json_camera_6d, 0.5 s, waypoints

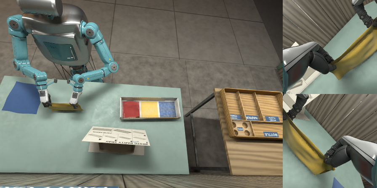R -685 82 1164, -9 63 77, 17 78 -61, 0, tips 15 32 124, 22 46 124, 4 46 125. L -500 93 1184, -16 62 77, 12 -76 64, 0, tips 16 -30 124, 20 -45 124, 4 -45 125. Base. Camera 2076, 13 -42 -90
{"right": {"position": [-0.685, 0.082, 1.164], "rotation": [0.982, -0.072, 0.175, 0.165, 0.776, -0.608], "gripper": 0.000, "thumb": [0.015, 0.032, 0.124], "index": [0.022, 0.046, 0.124], "middle": [0.004, 0.046, 0.125]}, "left": {"position": [-0.500, 0.093, 1.184], "rotation": [-0.980, -0.192, -0.048, 0.117, -0.759, 0.641], "gripper": 0.000, "thumb": [0.016, -0.030, 0.124], "index": [0.020, -0.045, 0.124], "middle": [0.004, -0.045, 0.125]}, "base": [0.000, 0.000, 0.000]}

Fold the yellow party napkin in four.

{"right": {"position": [-0.686, 0.074, 1.188], "rotation": [0.982, -0.072, 0.176, 0.171, 0.742, -0.649], "gripper": 0.000, "thumb": [0.016, 0.039, 0.122], "index": [0.021, 0.041, 0.122], "middle": [0.004, 0.044, 0.124]}, "left": {"position": [-0.503, 0.086, 1.207], "rotation": [-0.981, -0.189, -0.044, 0.110, -0.727, 0.678], "gripper": 0.000, "thumb": [0.016, -0.036, 0.122], "index": [0.020, -0.042, 0.122], "middle": [0.004, -0.045, 0.124]}, "base": [0.000, 0.000, 0.000]}
